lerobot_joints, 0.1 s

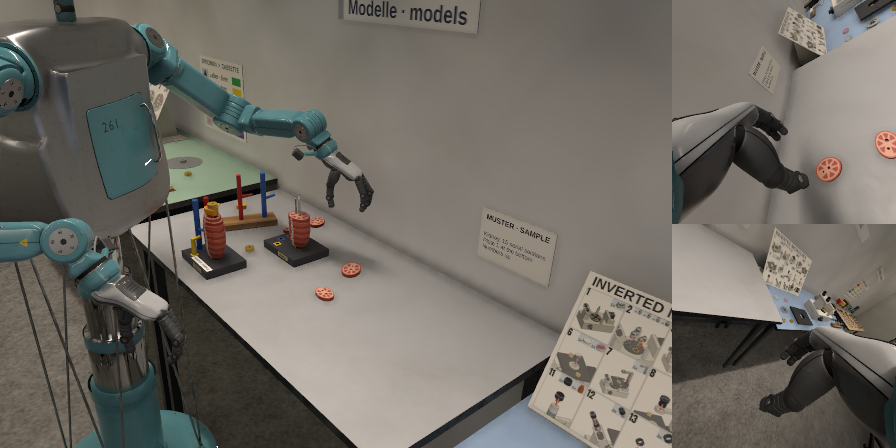R joints -17 58 -5 121 30 -53 36, 367 -370 176, 1 0 -100, 100 0 1, 65, tips 15 7 125, 21 87 126, 4 87 125. L joints 34 39 -37 90 32 -63 29, 543 282 196, 1 -1 -100, -100 5 -1, 68, tips 15 -6 125, 21 -88 126, 4 -89 126. Torso joints 490. Base. Camera 851 -1048 750, -22 89 -41, 97 25 0
{"right_j1.pos": -16.9, "right_j2.pos": 58.4, "right_j3.pos": -4.9, "right_j4.pos": 120.5, "right_j5.pos": 30.3, "right_j6.pos": -53.1, "right_j7.pos": 35.9, "right_grip.pos": 68, "right_thumb_x.pos": 15.1, "right_thumb_y.pos": 6.7, "right_thumb_z.pos": 124.8, "right_index_x.pos": 21.0, "right_index_y.pos": 87.2, "right_index_z.pos": 125.6, "right_middle_x.pos": 4.2, "right_middle_y.pos": 87.2, "right_middle_z.pos": 125.3, "left_j1.pos": 34.3, "left_j2.pos": 38.9, "left_j3.pos": -36.9, "left_j4.pos": 90.1, "left_j5.pos": 32.0, "left_j6.pos": -63.0, "left_j7.pos": 28.6, "left_grip.pos": 71, "left_thumb_x.pos": 15.3, "left_thumb_y.pos": -5.9, "left_thumb_z.pos": 124.6, "left_index_x.pos": 21.3, "left_index_y.pos": -88.5, "left_index_z.pos": 125.6, "left_middle_x.pos": 3.9, "left_middle_y.pos": -89.3, "left_middle_z.pos": 125.6, "t1.pos": 489.5, "forward.pos": 0.0, "left.pos": 0.0, "turn_left.pos": 0.0}

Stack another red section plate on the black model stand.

{"right_j1.pos": -17.0, "right_j2.pos": 58.4, "right_j3.pos": -4.8, "right_j4.pos": 120.5, "right_j5.pos": 30.3, "right_j6.pos": -53.0, "right_j7.pos": 35.9, "right_grip.pos": 68, "right_thumb_x.pos": 15.2, "right_thumb_y.pos": 7.3, "right_thumb_z.pos": 124.8, "right_index_x.pos": 21.0, "right_index_y.pos": 86.5, "right_index_z.pos": 125.7, "right_middle_x.pos": 4.1, "right_middle_y.pos": 87.0, "right_middle_z.pos": 125.3, "left_j1.pos": 33.3, "left_j2.pos": 33.8, "left_j3.pos": -38.0, "left_j4.pos": 81.1, "left_j5.pos": 25.7, "left_j6.pos": -57.2, "left_j7.pos": 31.0, "left_grip.pos": 63, "left_thumb_x.pos": 15.3, "left_thumb_y.pos": -9.3, "left_thumb_z.pos": 124.6, "left_index_x.pos": 21.3, "left_index_y.pos": -85.9, "left_index_z.pos": 125.6, "left_middle_x.pos": 3.9, "left_middle_y.pos": -87.0, "left_middle_z.pos": 125.6, "t1.pos": 489.5, "forward.pos": 0.0, "left.pos": 0.0, "turn_left.pos": 0.0}
